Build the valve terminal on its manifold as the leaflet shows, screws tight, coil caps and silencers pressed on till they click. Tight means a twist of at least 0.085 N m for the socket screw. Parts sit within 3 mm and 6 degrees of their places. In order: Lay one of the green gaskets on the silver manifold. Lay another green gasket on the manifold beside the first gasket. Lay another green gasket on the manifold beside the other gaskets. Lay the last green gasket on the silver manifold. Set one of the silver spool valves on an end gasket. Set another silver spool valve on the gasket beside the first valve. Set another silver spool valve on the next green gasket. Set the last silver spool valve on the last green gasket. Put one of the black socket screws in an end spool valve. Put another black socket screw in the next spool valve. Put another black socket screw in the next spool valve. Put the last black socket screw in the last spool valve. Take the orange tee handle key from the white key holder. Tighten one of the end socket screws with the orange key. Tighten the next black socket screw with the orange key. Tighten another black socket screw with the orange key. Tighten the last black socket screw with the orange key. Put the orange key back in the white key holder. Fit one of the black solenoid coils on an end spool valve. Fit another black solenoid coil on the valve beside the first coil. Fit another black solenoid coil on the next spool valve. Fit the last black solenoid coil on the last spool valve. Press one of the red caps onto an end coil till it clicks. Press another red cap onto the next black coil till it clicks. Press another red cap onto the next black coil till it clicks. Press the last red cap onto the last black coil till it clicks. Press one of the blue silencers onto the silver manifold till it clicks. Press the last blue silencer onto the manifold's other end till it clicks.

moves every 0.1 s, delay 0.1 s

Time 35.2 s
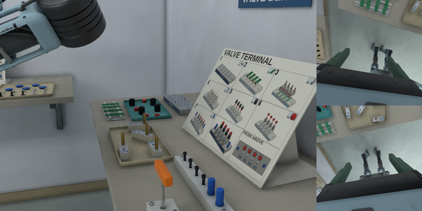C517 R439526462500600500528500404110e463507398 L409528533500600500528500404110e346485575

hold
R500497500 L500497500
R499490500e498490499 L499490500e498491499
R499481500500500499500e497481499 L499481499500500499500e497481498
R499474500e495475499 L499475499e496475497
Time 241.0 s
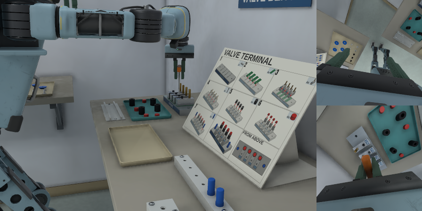C517 R522571564500600500402500520015e492516493 L406507621500600500550500413110e332460644

R500502500500556500500
R500502500500556500500
R500502500500556500500
R500502500500557500500
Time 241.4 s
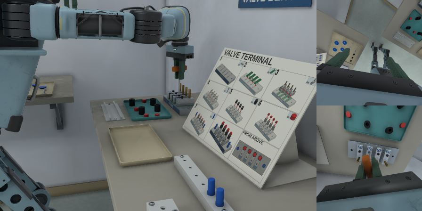C517 R522571564500600500448500585015e492517493 L406507621500600500550500413110e332460644

R500502500500557500500
R500502500500556500500
R500502500500556500500
R500502500500556500500
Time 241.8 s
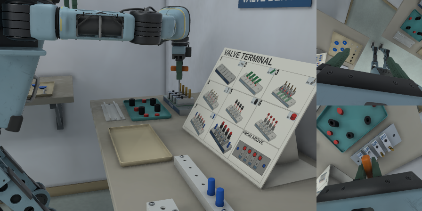C517 R522571564500600500527500596015e492518493 L406507621500600500550500413110e332460644

R500502500500557500500e500500498
R500502500500557500500
R500502500500556500500
R500502500500551500500
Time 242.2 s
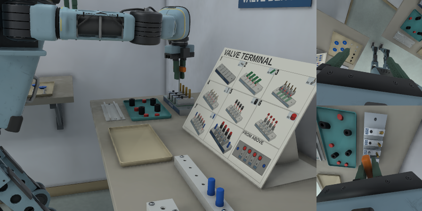C517 R522571564500600500589500546015e492518493 L406507621500600500550500413110e333460644

R500502500500542500500
R500502500500528500500
R500502500500514500500
hold
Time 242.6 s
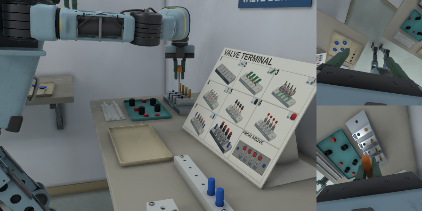C517 R522571564500600499600500497015e492519493 L406507621500600500550500413110e332460644

hold
R500502500501497500500
R500501500501494500500
R500497500500495500500
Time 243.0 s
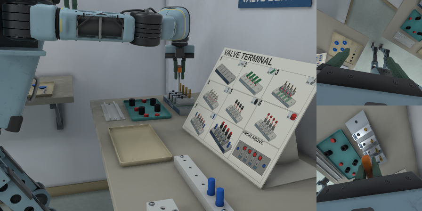C517 R522571564500600500600500499015e492519493 L406507621500600500550500413110e332460644

R500492500500495500500
R500491499500477500500
R500495497500456500500
R501498495500447500500
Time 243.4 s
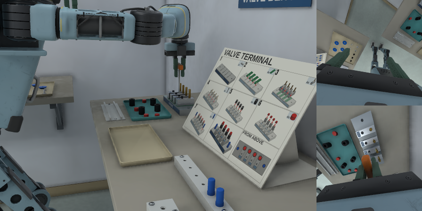C517 R522569564500600500597500525015e492517493 L406507621500600500550500413110e332460644

R502498495500445500500
R502498495500444500500
R501498495499444500500
R501499495500445500500
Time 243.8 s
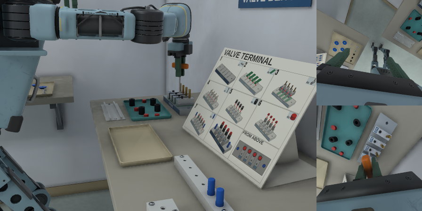C517 R523568561500600500548500588015e493517491 L406507621500600500550500413110e332460644

R501499495500445500500
R501500495500444500500
R501500496500444500500
R501500496500445500500
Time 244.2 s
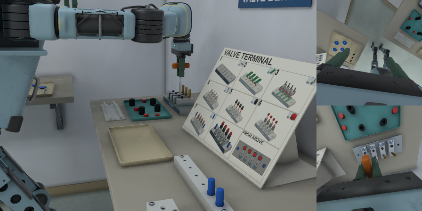C517 R523568559500600500468500595015e493516488 L406507621500600500550500413110e332460644

R501500495500445500500
R501500495500444500500
R502500495500444500500
R502499496500444500500
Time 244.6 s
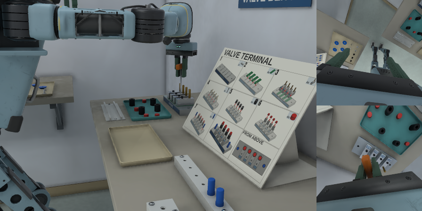C517 R524568557500600500409500541015e494516486 L406507621500600500550500413110e332460644

R502499496500444500500
R501500495500445500500
R501501494500445501500
R501501496500444501500
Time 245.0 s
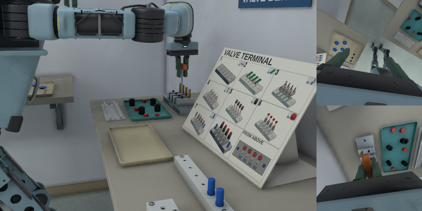C517 R524567555500600500408500461015e494515485 L406507621500600500550500413110e332460644

R501500498500444500500
R500500500500444500500
R500499500500445500500e500495500
R499500500500445500500
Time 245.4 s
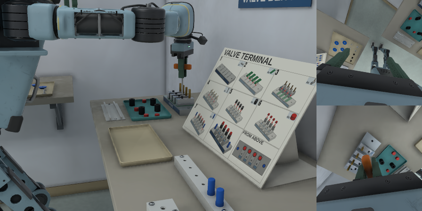C517 R525568554500600500467500406015e494515484 L406507621500600500550500413110e332460644

R500499500500448500500
R500500500500467500500
R500500500500488500500
R500500500
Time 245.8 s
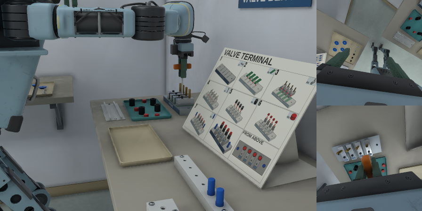C517 R525567554500600500525500403015e494514484 L406507621500600500550500413110e332460644

hold
R500500500500500500500
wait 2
R500502501
R500504501
R499505501
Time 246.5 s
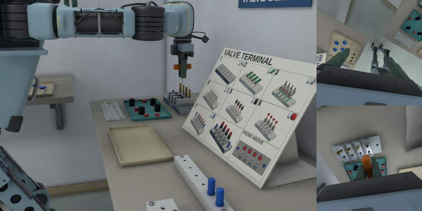C517 R525568555500600500526500403015e494514484 L406507621500600500550500413110e332460644

R499504500
R500504500
R501505500
R500504500500505500500
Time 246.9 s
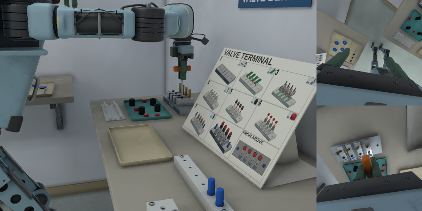C517 R525570555500600500526500403015e494515484 L406507621500600500550500413110e332460644

R500502500500514500500
R500502500500531500500
R500502500500547500500
R500502501500555500500
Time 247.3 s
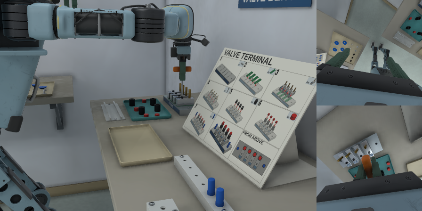C517 R525570555500600500494500400015e494516484 L406507621500600500550500413110e332460644

R500502501500557500500
R501502501500557500500
R501502500500556500500
R500502500500556500500
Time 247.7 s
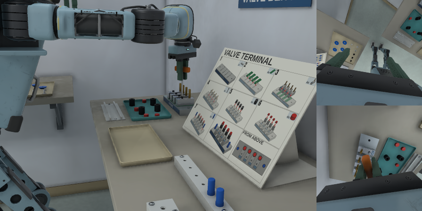C517 R525570555500600499422500437015e494516485 L406507621500600500550500413110e332460644

R500502500501557500500
R500502500501557500500
R500502500500557500500e500499500
R500502500500557500500
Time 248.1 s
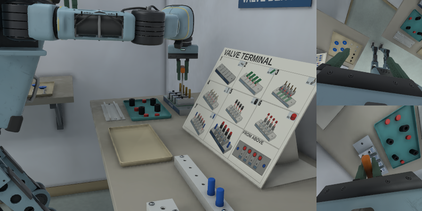C517 R525570555500600500401500515015e494517484 L406507621500600500550500413110e332460644

R500501500500556500500
R501501500500556500500
R501502500500557500500
R501502500500557500500
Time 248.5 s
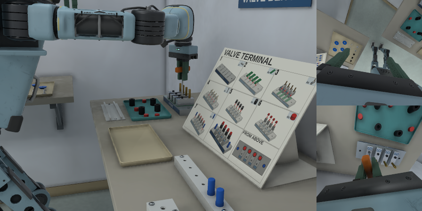C517 R525570555500600500445500583015e494517484 L406507621500600500550500413110e332460644

R500502500500556500500
R500502500500556500500
R500502499500556500500
R500502499500556500500
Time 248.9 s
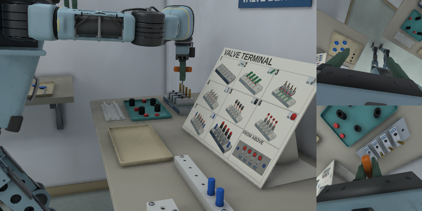C517 R525570555500600500524500597015e494518485 L406507621500600500550500413110e332460644

R500502500500556500500
R500502500500556500500
R500502499500556500500e500500497
R500502499500556500500
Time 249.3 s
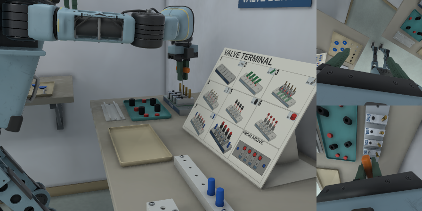C517 R525570555500600500588500548015e494519485 L406507621500600500550500413110e332460644

R500502499500553500500
R500502500500534500500
hold
hold
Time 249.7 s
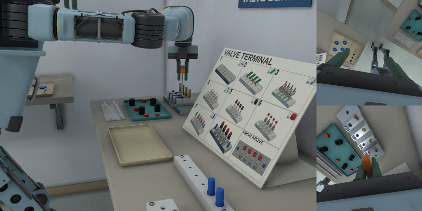C517 R525570555500600500599500489015e494519484 L406507621500600500550500413110e332460644

hold
R500498500
R500496500500496500500
R500495500500476500500
R501497500500455500500
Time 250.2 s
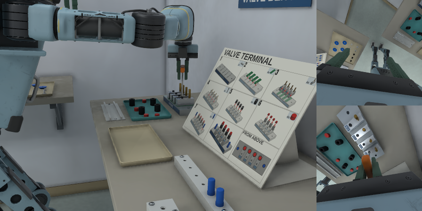C517 R525569555500600500600500495015e494519484 L406507621500600500550500413110e332460644

R501499500500444500500
R501500501500441500500
R500500501500441500500
R500500500500441500500
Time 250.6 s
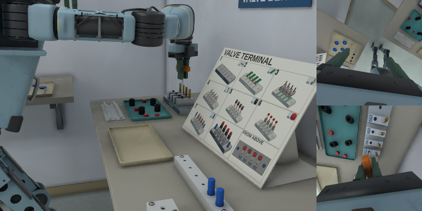C517 R525569555500600500571500570015e494518484 L406507621500600500550500413110e332460644

R500500500500440500500
R500500500500440500500
R500500500500440500500
R500500500500440500500
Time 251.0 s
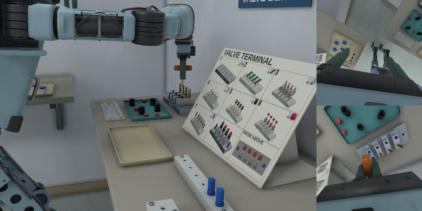C517 R525569555500600500491500600015e494517485 L406507621500600500550500413110e332460644

R500500500500440500500
R500500501500440500500
R500500501500440500500
R499500500500440501500
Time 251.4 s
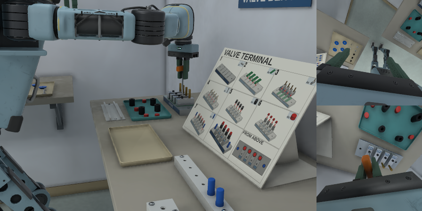C517 R525569555500600500417501556015e494517484 L406507621500600500550500413110e332460644

R499500500500440501500
R500500500500440500500
R500500500500440500500
R500499500500440500500
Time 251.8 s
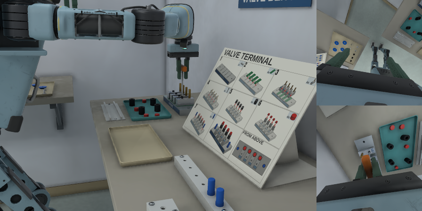C517 R525569555500600500404500471015e494517485 L406507621500600500550500413110e332460644

R500499500500440500500
R499500499500440500500
R499500499500440500500
R500500499500440501500
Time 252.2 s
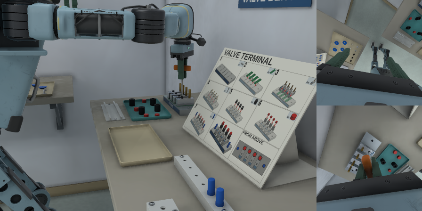C517 R525569555500600500463500407015e494516484 L406507621500600500550500413110e332460644

R500500500500440501500
R500501500500443500500e500496500
R500503500500462500500
R500505499
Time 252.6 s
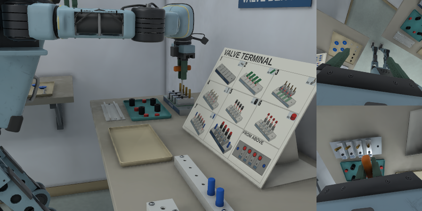C517 R525569555500600500544500410015e494515484 L406507621500600500550500413110e332460644

R499506500500503500500
R500502500500513500500
R500501500500530500500
R500501501500548500500
